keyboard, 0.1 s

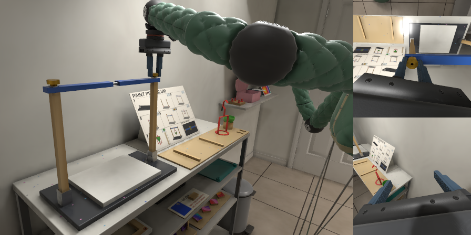R 548 58 1549, -94 34 -2, -15 -36 92, 110. L -79 87 862, 0 100 0, -77 0 -64, 27. Base. Camera 465, 2 28 96, 100 -6 0

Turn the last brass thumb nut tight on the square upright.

L> z11
